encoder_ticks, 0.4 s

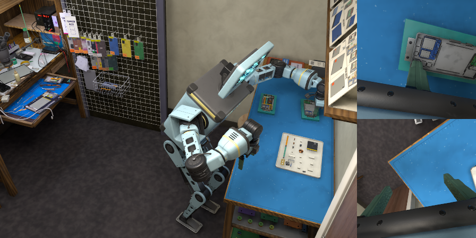R joints 130 51 -77 124 -70 104 -104, 389 -212 1057, 0 0 -100, 0 100 0, 110. L joints 103 77 -75 84 87 -90 30, 474 571 895, 0 0 -100, -41 91 0, 0. Torso joints 393. Base. Camera 850 -1358 2329, -47 60 -65, 79 61 0
3531,2630,1174,3459,1248,3232,868,110,3218,2929,1197,2998,3034,1022,2391,0,393,0,0,2048

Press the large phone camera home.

3531,2630,1174,3459,1248,3232,868,110,3212,2930,1195,3000,3033,1030,2392,0,393,0,0,2048
